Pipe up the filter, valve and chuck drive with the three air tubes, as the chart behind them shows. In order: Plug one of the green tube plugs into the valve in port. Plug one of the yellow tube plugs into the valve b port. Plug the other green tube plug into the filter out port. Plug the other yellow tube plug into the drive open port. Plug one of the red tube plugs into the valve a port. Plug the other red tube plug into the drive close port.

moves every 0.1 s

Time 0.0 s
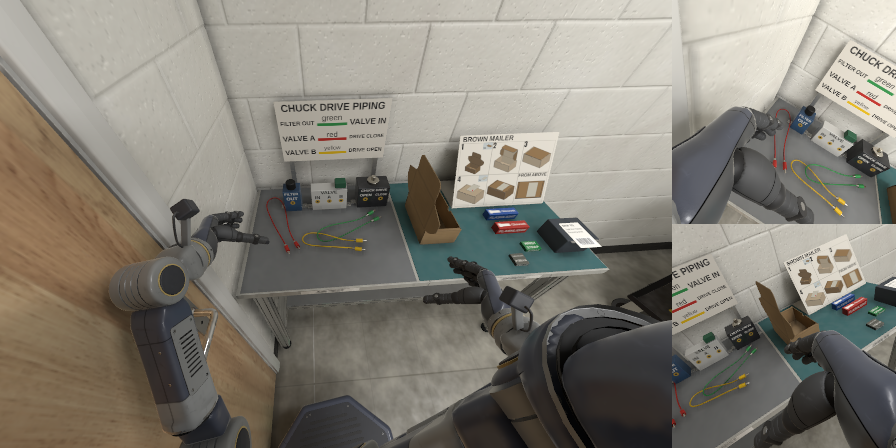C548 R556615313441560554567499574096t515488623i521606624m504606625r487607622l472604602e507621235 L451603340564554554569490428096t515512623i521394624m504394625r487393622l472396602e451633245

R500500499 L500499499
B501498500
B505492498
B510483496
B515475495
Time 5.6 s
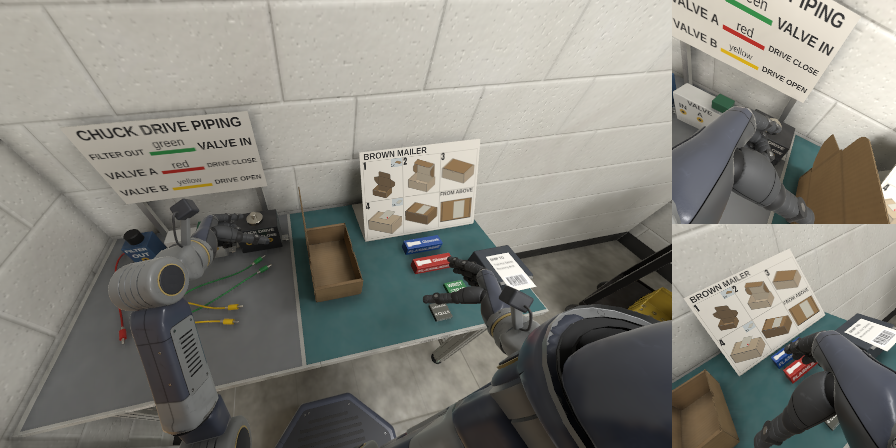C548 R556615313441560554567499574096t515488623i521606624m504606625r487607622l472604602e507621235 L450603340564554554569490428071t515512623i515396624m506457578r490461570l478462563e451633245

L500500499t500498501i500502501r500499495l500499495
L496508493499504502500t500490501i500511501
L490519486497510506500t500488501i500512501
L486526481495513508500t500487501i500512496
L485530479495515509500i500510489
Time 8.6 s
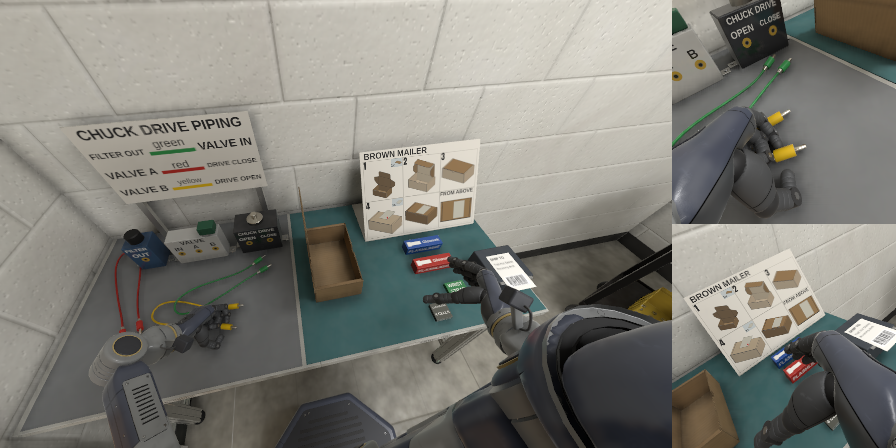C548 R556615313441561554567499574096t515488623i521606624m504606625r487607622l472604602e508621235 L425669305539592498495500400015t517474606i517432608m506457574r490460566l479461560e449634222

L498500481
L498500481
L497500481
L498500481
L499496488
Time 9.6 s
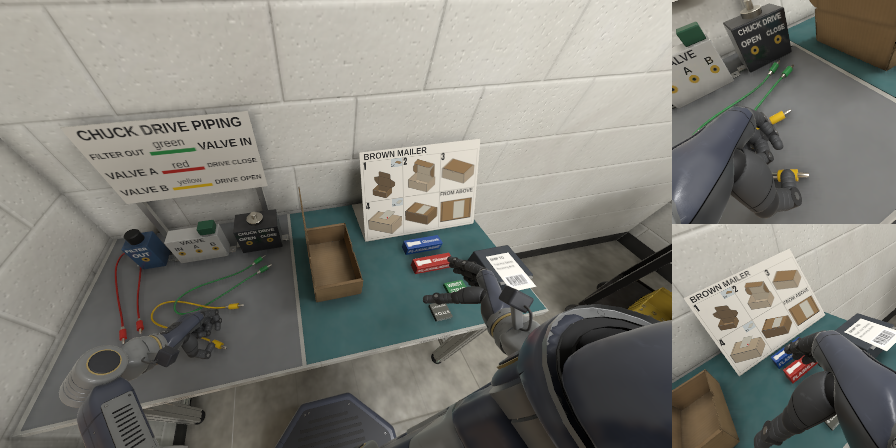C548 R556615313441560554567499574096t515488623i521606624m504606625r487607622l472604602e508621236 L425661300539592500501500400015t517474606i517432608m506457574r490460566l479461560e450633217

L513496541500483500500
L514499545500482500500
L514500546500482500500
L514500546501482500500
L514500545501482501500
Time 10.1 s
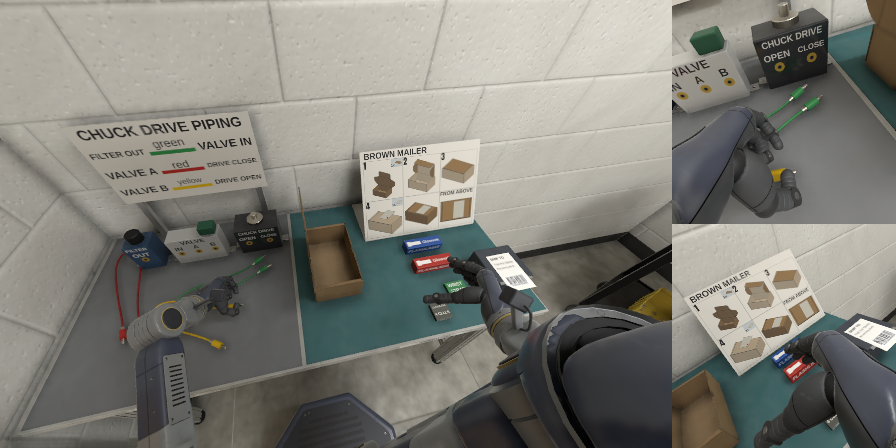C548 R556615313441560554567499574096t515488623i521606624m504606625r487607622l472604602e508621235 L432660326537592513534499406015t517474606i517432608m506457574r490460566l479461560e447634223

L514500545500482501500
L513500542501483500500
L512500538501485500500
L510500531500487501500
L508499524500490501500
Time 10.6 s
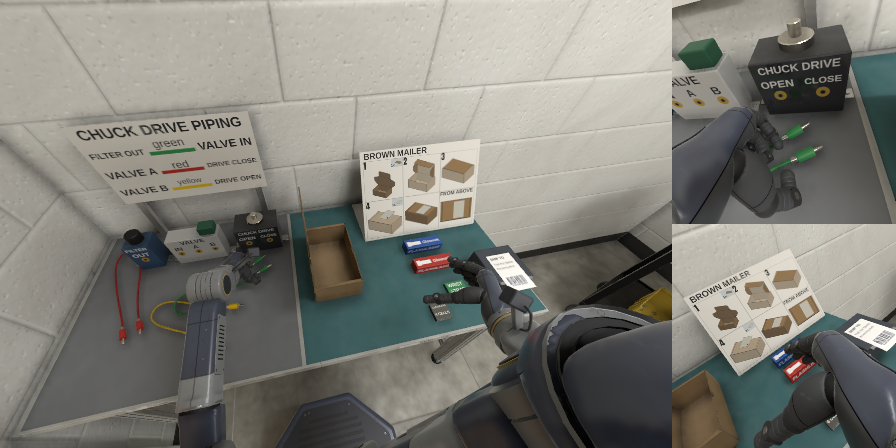C548 R556615313441561554567499574096t515488623i521606624m504606625r487607622l472604602e507621235 L438661347532592522558499419015t517474606i517432608m506457574r490460566l479461560e447635237

L505499514501494500500
hold
L500500500
L500500499
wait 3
L500500498
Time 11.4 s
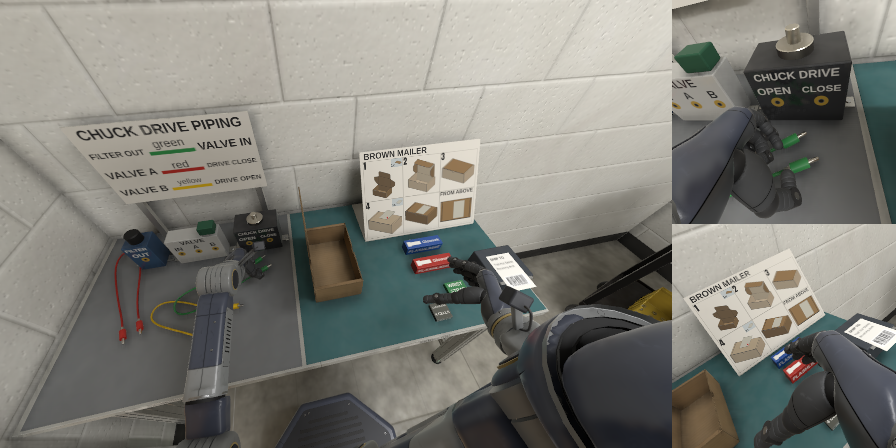C548 R556615313441560554567499574096t515488623i521606624m504606625r487607622l472604602e507621235 L439660349531592524561500421015t517474606i517432608m506457574r490460566l479461560e448634240

hold
hold
hold
L507506500
L512513500500501501500
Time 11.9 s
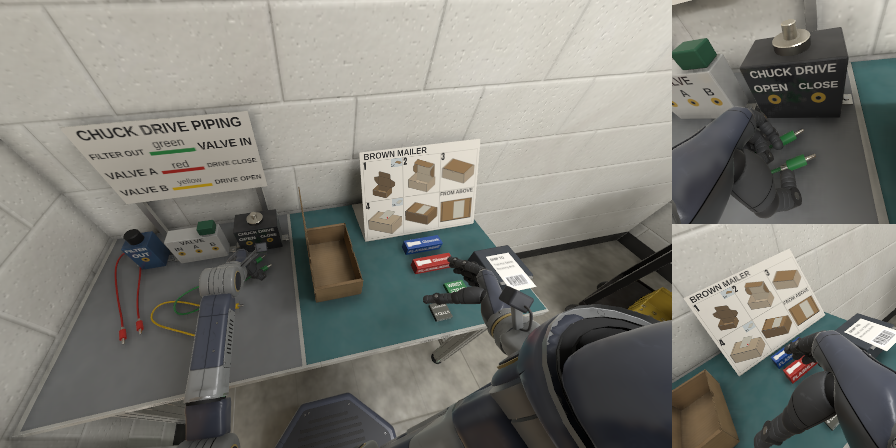C548 R556615313441560554567499574096t515488623i521606624m504606625r487607622l472604602e508621235 L441663349531592524561500421015t517474606i517432608m506457574r490460566l479461560e448634240

L510515499
L506513498500501500500
L505510495
L506506491
L508502486
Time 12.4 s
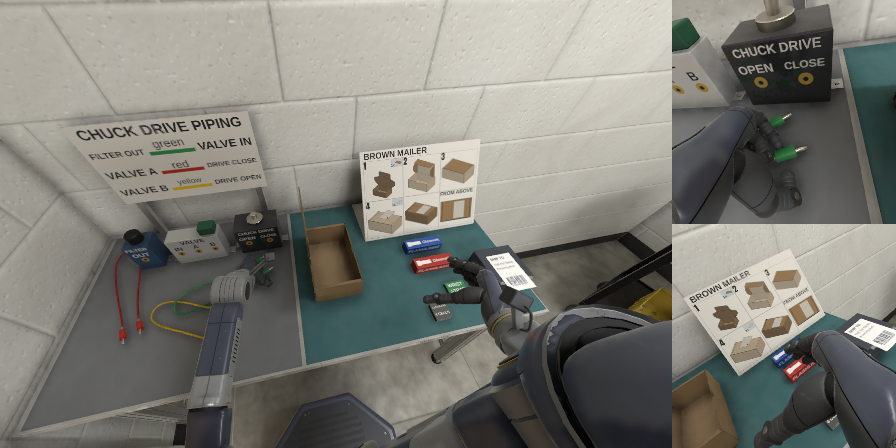C548 R556615313441560554567499574096t515488623i521606624m504606625r487607622l472604602e508621235 L445668347531592523560500420015t517474606i517432608m506457574r490460566l479461560e447635236

L510500484
L506496489
L501490497
L499484501500498500500
L497480502500496500500
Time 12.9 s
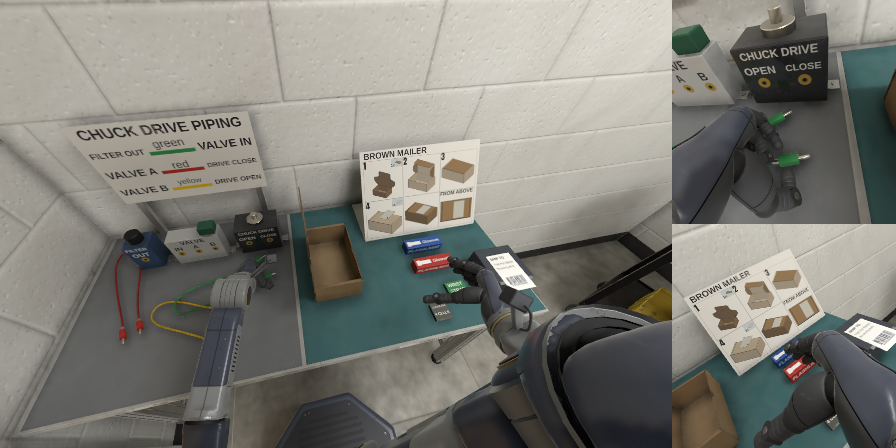C548 R556615313441560554567499574096t515488623i521606624m504606625r487607622l472604602e508621235 L446664344531592524562500421015t517474606i517432608m506457574r490460566l479461560e446635233

L489483508500493500500
L480489515500490500500
L477495519500489500500
L478499518500489500500e508497522
L481500515500491500500
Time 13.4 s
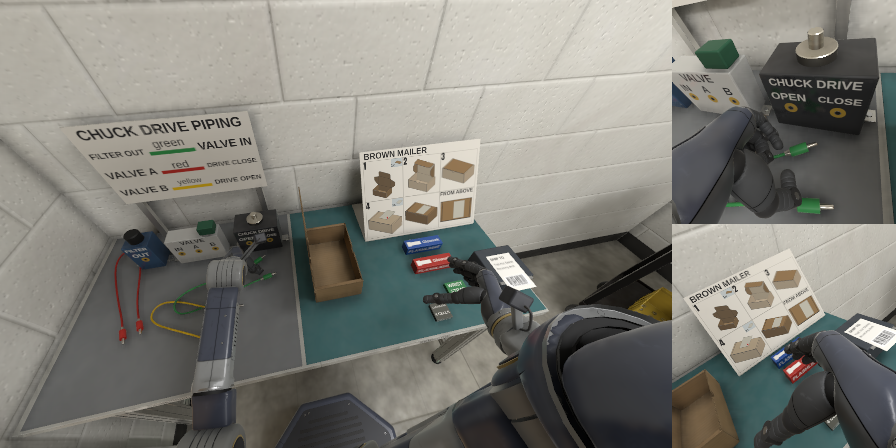C548 R556615313441561554567499574096t515488623i521606624m504606625r487607622l472604602e508621235 L435660352526592529575500434015t517474606i517432608m506457574r490460566l479461560e449634243

L486500511500493500500
L491499506
hold
hold
hold
L503508503501502500500
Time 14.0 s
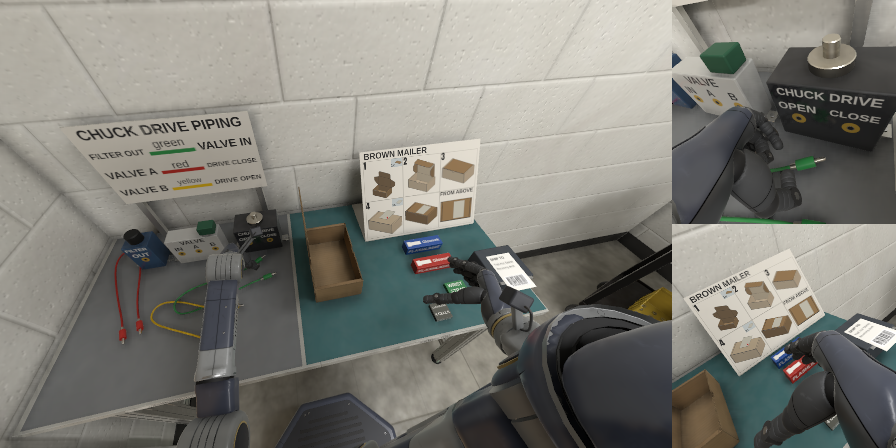C548 R556615313441560554567499574096t515488623i521606624m504606625r487607622l472604602e507621235 L432660355525592530578500438015t517474606i517432608m506457574r490460566l479461560e450633247

L506517507501504500500
L505519507
L504517505
L503514502
L503509500
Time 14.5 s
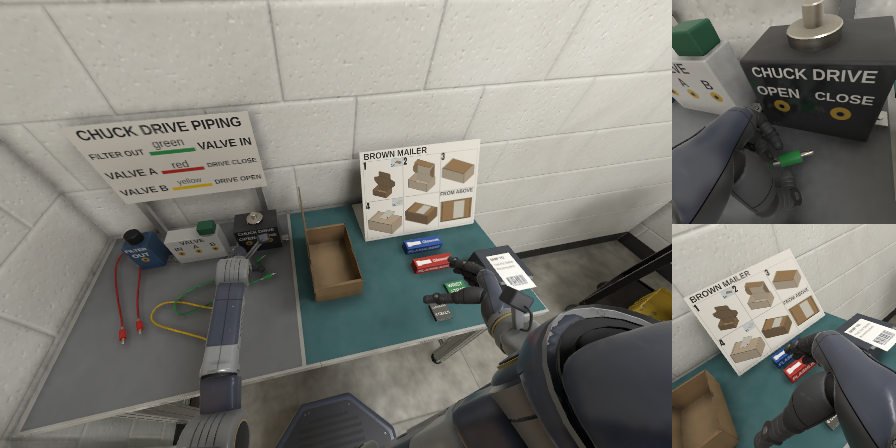C548 R556615313441560554567499574096t515488623i521606624m504606625r487607622l472604602e508621235 L435669358526592530576500435015t517474606i517432608m506457574r490460566l479461560e450633247

L501505499
L501504499500501500500
Lt500500501
hold
Lt500497501i500504500
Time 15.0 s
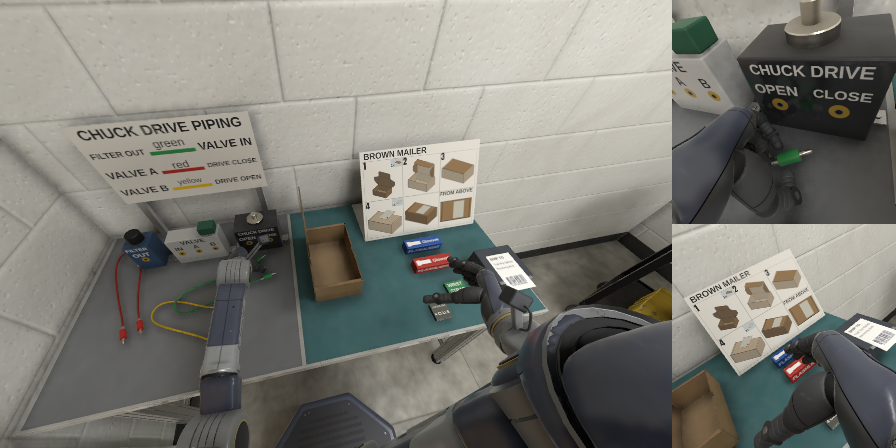C548 R556615313441560554567499574096t515488623i521606624m504606625r487607622l472604602e507621236 L435669359526592531575501434014t517474606i517432607m506457574r490460566l479461560e450633248

Lt500496501
Lt500496501i501505501
Li501505501
Lt500498500i501505500
Lt499498500i500505500
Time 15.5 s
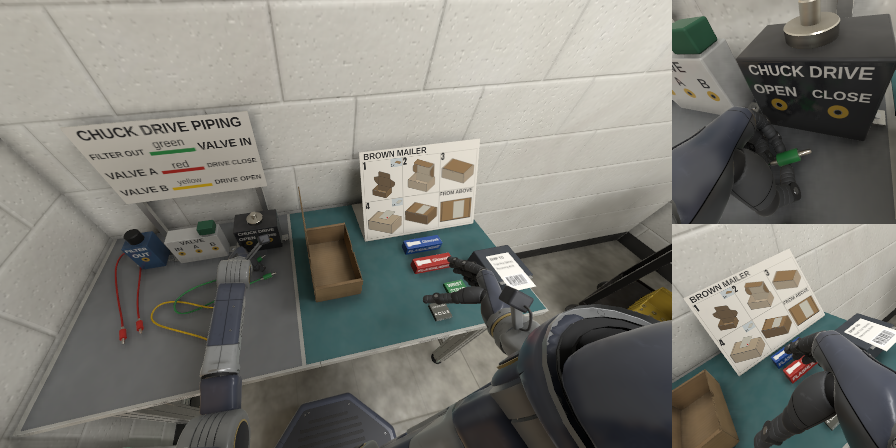C548 R556615313441560554567499574096t515488623i521606624m504606625r487607622l472604602e507621236 L435669359526592531575501434007t518470606i519439608m506457574r490460566l479461560e450633248

Lt499497500i500505500
Lt499497501
Lt500498500i501502499r500500499
Lt501491496i502509495m500500497r500500497l500500498
Lt501484491i503515490l501500497
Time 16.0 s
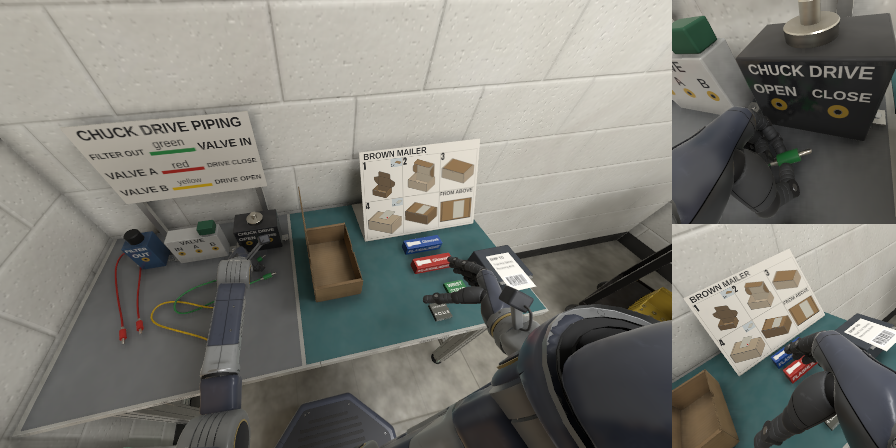C548 R556615313441560554567499574096t515488623i521606624m504606625r487607622l472604602e507621236 L435670359526592531575501434002t519467605i519442607m506457573r490460565l479461559e450633248

Lt501482490i503517489m500500497r500500497
L500501498t501482490i503518489m500500497r500500497l501499497
L498493497t501483491i503518490m500500497r500500497
L495483497499499500500t502483491m500500497r500500497l500500498
L493474497500495501500t502487494i503515492m500500497r500500497l500500498
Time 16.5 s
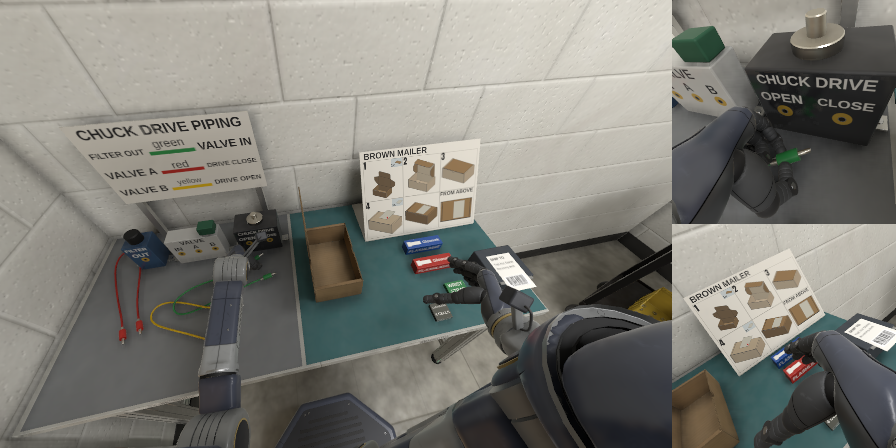C548 R556615313441560554567499574096t515488623i521606624m504606625r487607622l472604602e508621235 L433665358525592530576500435001t518466605i519443608m506457568r490460560l479460555e450633248

L492471495500490501500t501491496i502511494m500500497l500500498
L489472494500486502500t501492496i502510494m500500497r500499497l500499498
L486474493500483503500t500492496i502510494m500500497l500499498
L483479491499482503500t501490495i502512493l500499498
L480484489499482502500t501488493i503514491m500499498r499499499
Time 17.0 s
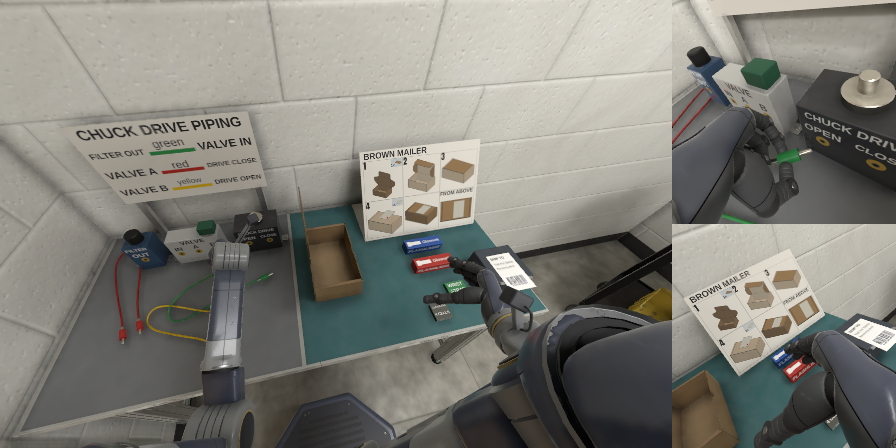C548 R556615313441560554567499574096t515488623i521606624m504606625r487607622l472604602e507621235 L425652355512593535592504460001t518466606i523442608m506456564r491459557l478459552e452632251

L477488488499483502500t501489494i501513492r499499499l500499499
L476492487499483503500t501491495i498511493m500499499l500499499
L475495486499482503500t501493497i501509495m500499499r500499499
L475498486498482502500r500498499
L475499487498483502500
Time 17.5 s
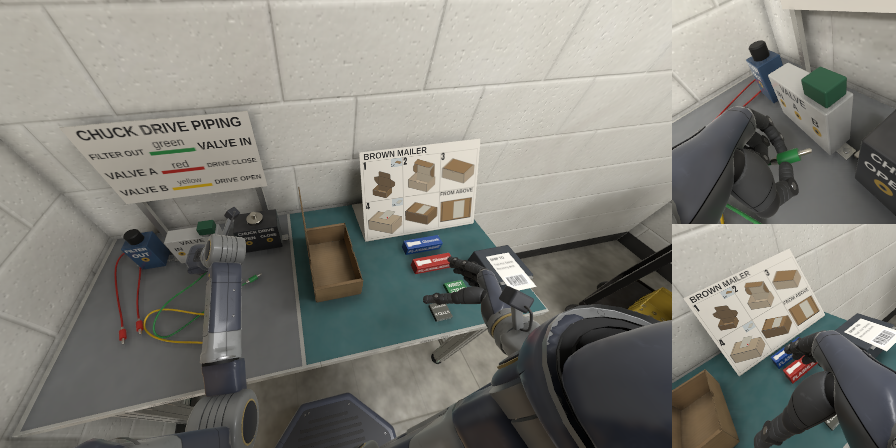C548 R556615313441560554567499574096t515488623i521606624m504606625r487607622l472604602e507621235 L411649348496594534599507493002t518466606i520442608m506455562r490457556l478458551e453631254

L475499487498483502500
L475500487498482502500
L473501487498483502500
L467504487499489501500
L461508489499496501500
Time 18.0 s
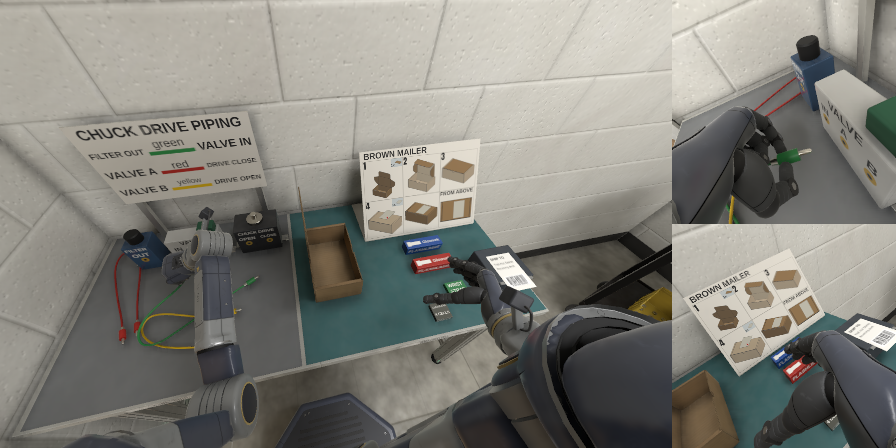C548 R556615313441560554567499574096t515488623i521606624m504606625r487607622l472604602e507621235 L394650341485594529598510519003t518466606i519442608m506455562r490457556l478458551e452629259

L463514495
L471517503500500500500t501492496i501510494
L481517508t501490495i501512493
L489514509t501488493i502514491
L495508505t501486492i503515490
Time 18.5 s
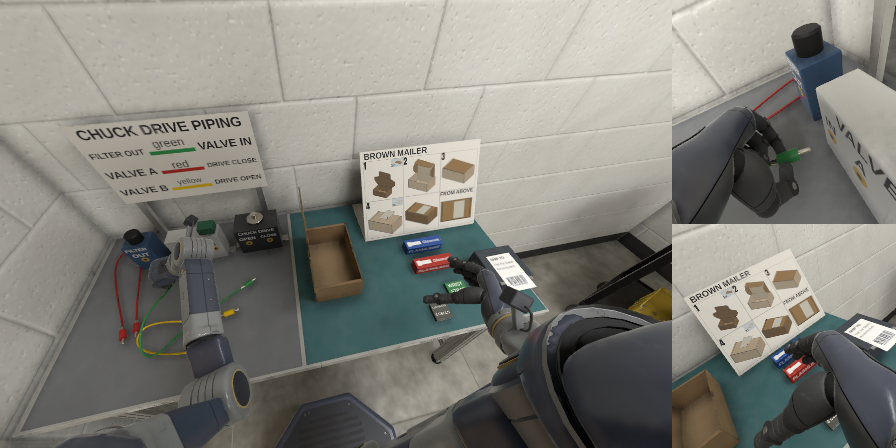C548 R556615313441561554567499574096t515488623i521606624m504606625r487607622l472604602e508621235 L382659344485595529598510519002t519466606i519442608m506455562r490457556l478458551e448628262

Lt501487493i503514491
L501499499t501489495i501513493
Lt501493497i500509495
hold
hold
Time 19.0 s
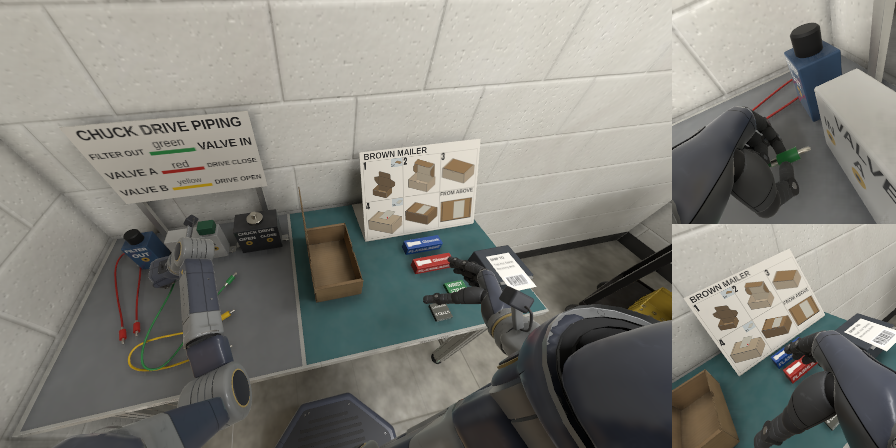C548 R556615313441560554567499574096t515488623i521606624m504606625r487607622l472604602e508621235 L382659344485595529598510519002t519466606i518442608m506455562r490457556l478458551e448628263

L501499500
hold
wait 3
L499499506498496500500
L497498513497493499500
L497498515498495499500t500492496i502510494
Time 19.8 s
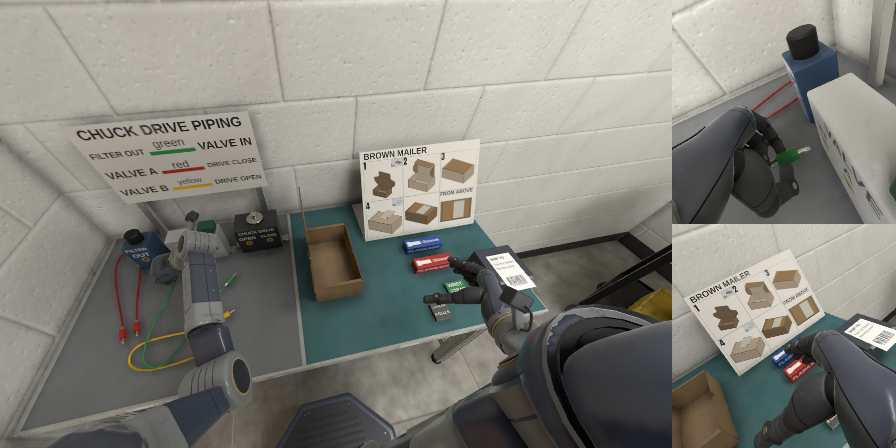C548 R556615313441560554567499574096t515488623i521606624m504606625r487607622l472604602e508621235 L381659347484595526597510524003t519466606i518442608m506455562r490457556l478458551e447625269

L497499514499498500500t500493497i502509495
L498499510
L499499507
hold
L500498502t501491495i502511493
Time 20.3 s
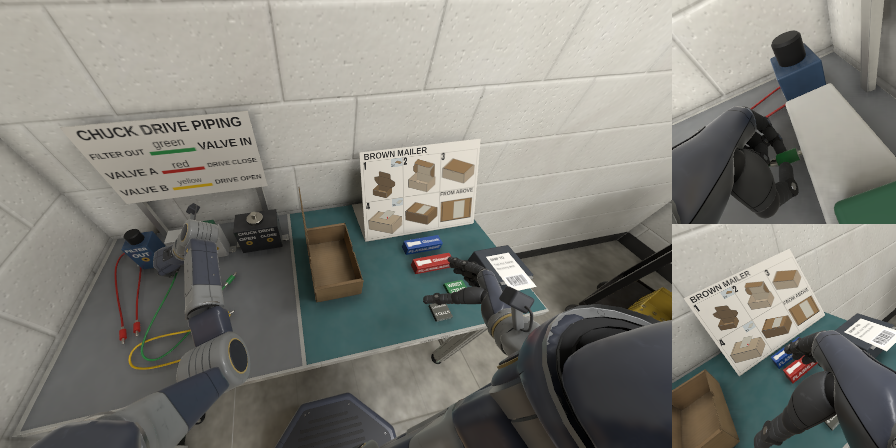C548 R556615313441560554567499574096t515488623i521606624m504606625r487607622l472604602e508621236 L380659352483596524596510526003t518466606i519442608m506455562r490457556l478458551e446622274

Lt501489494i502513492
Lt502487493i503515491
Lt502485492i502516489
Lt502484491i501518488
Lt502483490i503518487
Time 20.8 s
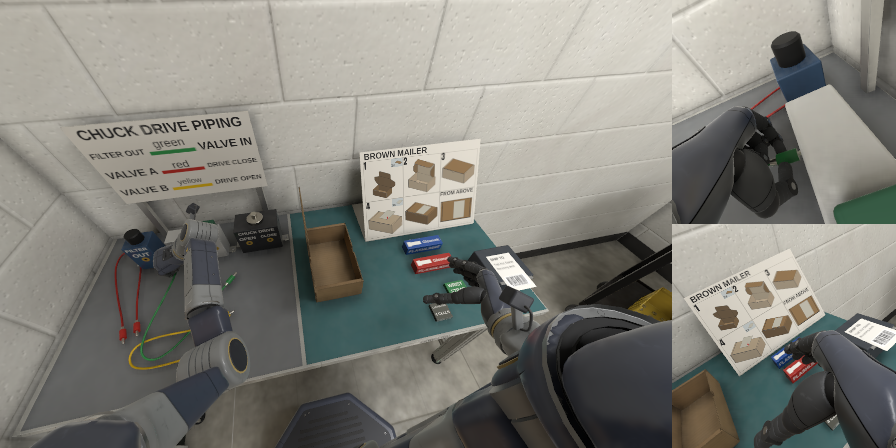C548 R556615313441560554567499574096t515488623i521606624m504606625r487607622l472604602e508621235 L380659352483596524596510526002t518466605i519443608m506455562r490457556l478458551e446622274

Lt503483491i504518488
L501499501
L501499502t504480488i505521485
L501499503t503479488
L502499505
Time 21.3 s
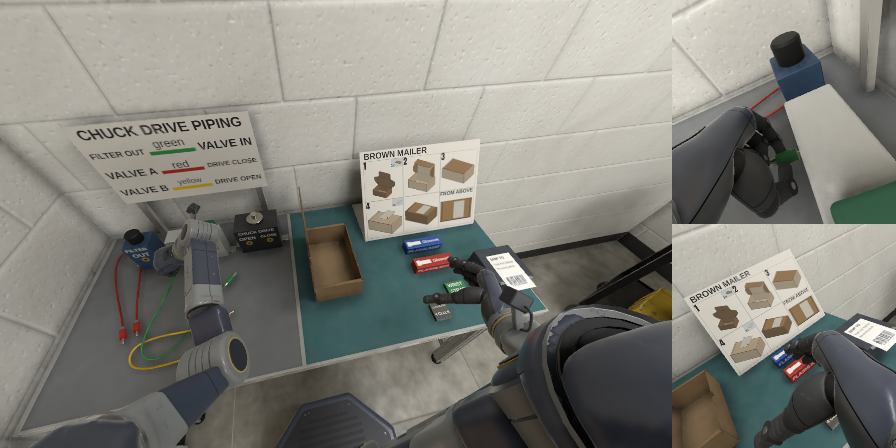C548 R556615313441560554567499574096t515488623i521606624m504606625r487607622l472604602e508621236 L380659352483596524596510526002t518465605i518443607m506455562r490457556l478458551e446621275

L501499505
L501498505
L501498506
L501498507
L501497509
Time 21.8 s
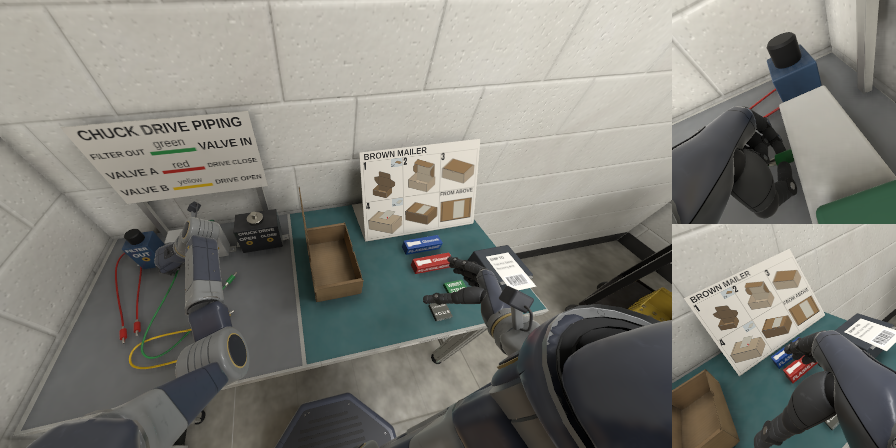C548 R556615313441560554567499574096t515488623i521606624m504606625r487607622l472604602e508621236 L380659354483596524596510526001t517465605i518442607m506455562r490457556l478458551e445620276

L500497510
L500497511
L500497512
hold
L501497509t505479487
